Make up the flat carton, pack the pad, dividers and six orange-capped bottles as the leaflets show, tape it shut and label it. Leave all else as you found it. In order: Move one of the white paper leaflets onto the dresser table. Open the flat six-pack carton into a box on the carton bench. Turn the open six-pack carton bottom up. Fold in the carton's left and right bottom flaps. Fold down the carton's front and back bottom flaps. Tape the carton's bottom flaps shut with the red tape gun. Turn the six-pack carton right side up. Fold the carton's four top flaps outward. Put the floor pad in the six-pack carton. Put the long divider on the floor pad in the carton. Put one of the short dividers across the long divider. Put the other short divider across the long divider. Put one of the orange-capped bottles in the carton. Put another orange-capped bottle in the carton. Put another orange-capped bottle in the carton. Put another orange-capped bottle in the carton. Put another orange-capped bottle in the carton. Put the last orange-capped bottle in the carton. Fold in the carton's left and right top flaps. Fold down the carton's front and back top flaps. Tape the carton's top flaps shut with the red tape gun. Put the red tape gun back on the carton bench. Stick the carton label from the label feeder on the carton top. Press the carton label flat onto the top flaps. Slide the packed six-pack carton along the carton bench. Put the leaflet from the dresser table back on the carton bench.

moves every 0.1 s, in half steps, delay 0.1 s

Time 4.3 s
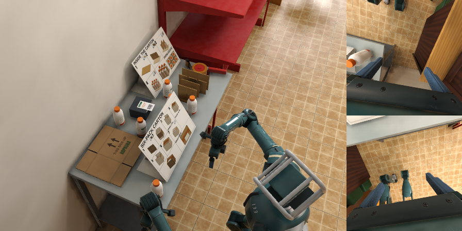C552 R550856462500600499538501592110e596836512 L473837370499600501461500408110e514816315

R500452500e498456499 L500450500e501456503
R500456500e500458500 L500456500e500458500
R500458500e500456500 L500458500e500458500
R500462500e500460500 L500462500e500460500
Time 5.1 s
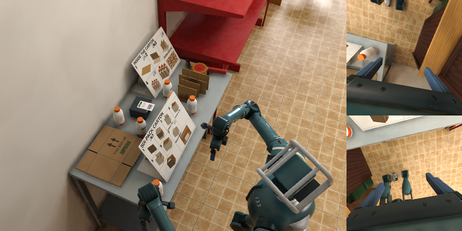C552 R550838462500600499538501592110e596818512 L473820370499600500461500408110e514798316

R500462500e500464500 L500462500e500462500
R500466500e500464500 L500464500e500464500
R500466500e500464500 L500464500e500464500
R500462500e500462500 L500462500e500462500
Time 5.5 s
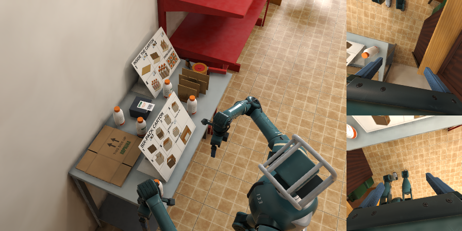C552 R550830462500600499538501592110e596810512 L473812370499600501461500408110e514790316

R500460500e500462500 L500460500e500462500
R500462500e500462500 L500462500e500462500
R500464500e500462500 L500464500e500464500
R500464500e500462500 L500464500e500464500
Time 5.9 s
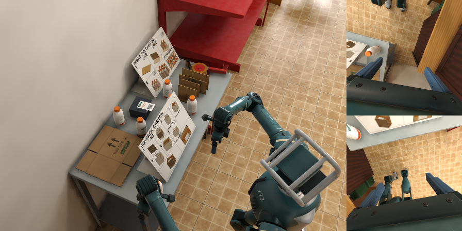C552 R550822462500600499538501592110e596802512 L473804370499600501461500408110e514782316

R500464500e500464500 L500464500e500464500
R500466500e500466500 L500466500e498466499
R500472500e502466501 L500472500e498466496
R500482500e503474502 L500482500e499474494
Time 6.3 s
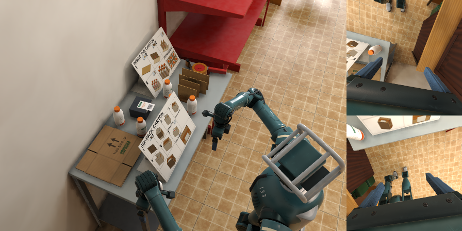C552 R550815462500600499538501592110e596795512 L473796370499600501461500408110e514775315

L500494500
R500498500
hold
hold
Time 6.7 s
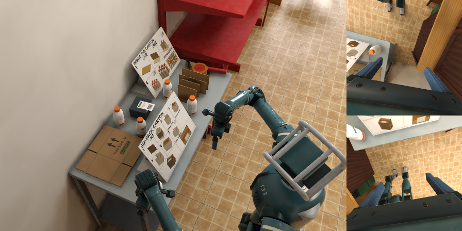C552 R550814462500600499538501592110e596794512 L473796370499600501461500408110e514774315

hold
E497501
E480504
E451511
E417518
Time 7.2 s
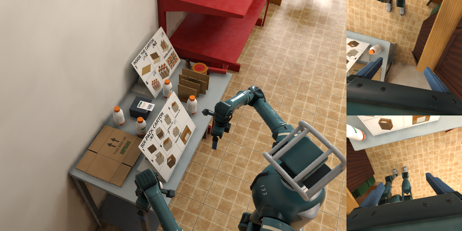C552 R550814462500600499538501592110e596793512 L473796370499600501461500408110e514774315

E387525
E368529
E362530
E371528
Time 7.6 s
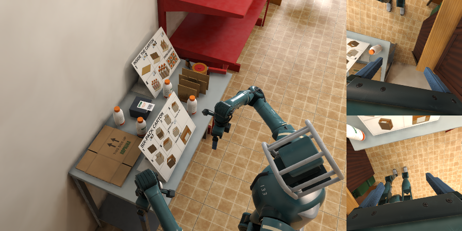C552 R550814462500600499538501592110e596793512 L473796370499600501461500408110e514774315

E395523
E431515
hold
hold
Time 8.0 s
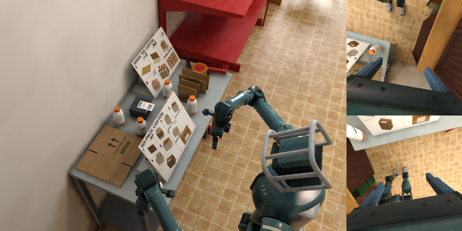C552 R550814462500600499538501592110e596793512 L473796370499600501461500408110e514774315

hold
hold
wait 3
B500499500
B500496500
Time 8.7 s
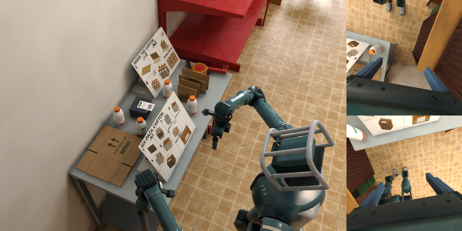C552 R550814462500600499538501592110e596793512 L473796370499600501461500408110e514774315

B500493500
B500489500
B500486500
B500483500
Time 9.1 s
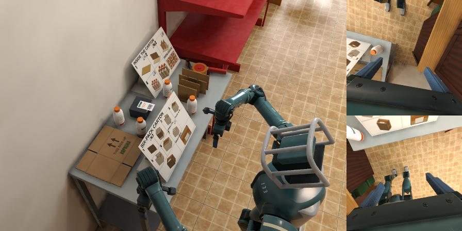C552 R551814466500600499538501592110e598793516 L475796374499600501461500408110e515774319

B500480500
B500476500
B500473500
B500471500
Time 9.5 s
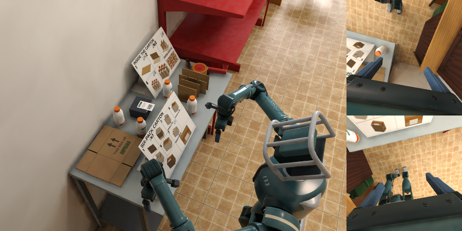C552 R555814475500600499538501592110e601793525 L478796383499600501461500408110e519774328

B500470500
B500467500
B500465500
B500463500
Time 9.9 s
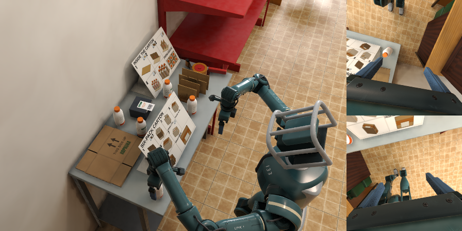C552 R560814488500600499538501592110e607793538 L484796395499600501461500408110e524774340

B500462500
B500462500
B500461500
B500460500
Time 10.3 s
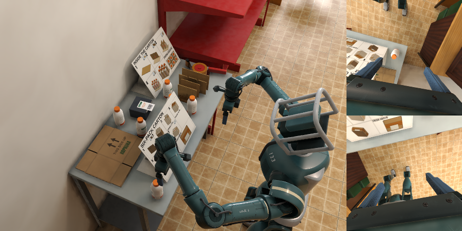C552 R567814503500600499538501592110e613793553 L490796411499600501461500408110e531774356

B500460500
B500460500
B500460500
B500461500
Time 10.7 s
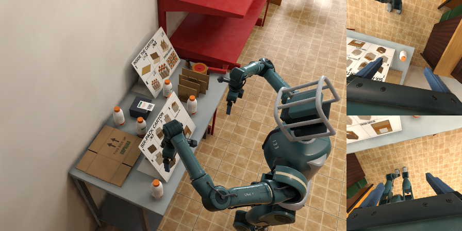C552 R573814519500600499538501592110e619793569 L497796426499600501461500408110e537774371

B500462500
B500464500
B500466500
B500467500
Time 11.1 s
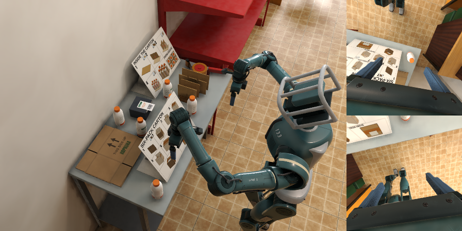C552 R579814533500600498538501592110e625793583 L503796441499600500461500408110e543774386

B500469500
B500472500
B500474500
B500477500
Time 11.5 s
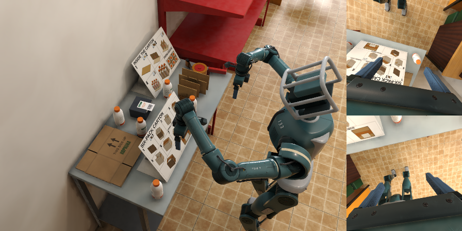C552 R584814544500600498538501592110e630793595 L507796452499600500461500408110e548773397

B500480500
B500483500
B500486500
B500489500
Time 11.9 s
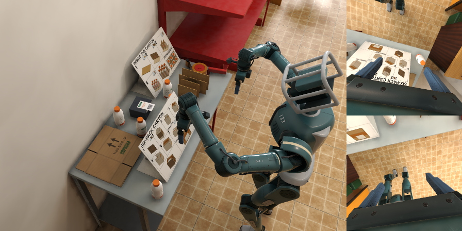C552 R587814551500600498538502592110e633793601 L510796459499600500461500408110e551773404

B500493500
B500496500
hold
hold
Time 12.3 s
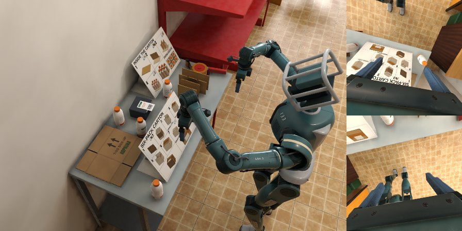C552 R588814553500600498538502592110e634793603 L511796461499600500461500408110e552773406

hold
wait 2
E493499
E472496
E442491
